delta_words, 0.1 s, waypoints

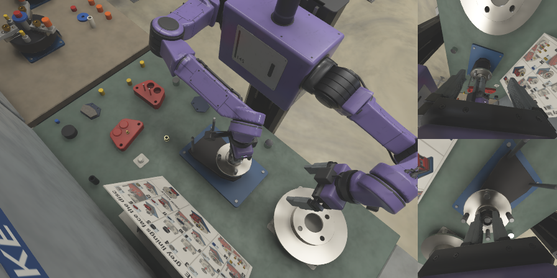R 118 746 307, 0 100 0, -18 0 98, 24. L 271 634 182, -38 88 27, -58 0 -82, 94. Base. Camera 888, 4 90 44, 100 -5 0

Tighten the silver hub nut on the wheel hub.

R right 1 near 1 cw 20 close 4 L down 1 B500500500
